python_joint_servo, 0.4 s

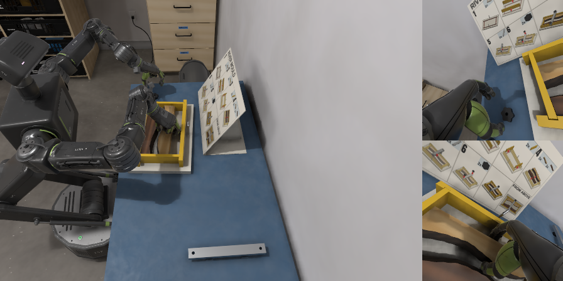R joints 105 25 -97 106 72 -92 100, 483 -63 51, -10 3 -99, 94 -34 -10, 52, tips 16 13 125, 24 79 126, 7 80 125, -10 42 58, -22 40 53. L joints 109 56 -95 124 68 -88 82, 458 221 84, -1 0 -100, -97 -26 1, 60, tips 15 -10 124, 24 -84 125, 6 -84 125, -10 -40 66, -21 -39 59. Torso joints 280. Base. Camera 450 -874 946, 18 61 -77, 97 -24 4
right.servo_j([1.830, 0.432, -1.685, 1.851, 1.259, -1.603, 1.752])
right.gripper.move(0.052)
right.move_thumb(0.016, 0.013, 0.125)
right.move_index(0.024, 0.079, 0.126)
right.move_middle(0.007, 0.080, 0.125)
right.move_ring(-0.010, 0.042, 0.058)
right.move_little(-0.022, 0.040, 0.053)
left.servo_j([1.900, 0.976, -1.653, 2.158, 1.193, -1.541, 1.432])
left.gripper.move(0.060)
left.move_thumb(0.015, -0.010, 0.124)
left.move_index(0.024, -0.084, 0.125)
left.move_middle(0.006, -0.084, 0.125)
left.move_ring(-0.010, -0.040, 0.066)
left.move_little(-0.021, -0.039, 0.059)
torso.move(0.280)
base.move(0.000, 0.000, 0.000)

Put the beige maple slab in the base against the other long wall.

right.gripper.move(0.049)
right.move_thumb(0.015, 0.015, 0.125)
right.move_index(0.024, 0.078, 0.126)
right.move_ring(-0.010, 0.040, 0.066)
right.move_little(-0.021, 0.040, 0.058)
left.gripper.move(0.059)
left.move_index(0.023, -0.085, 0.125)
left.move_little(-0.021, -0.039, 0.058)
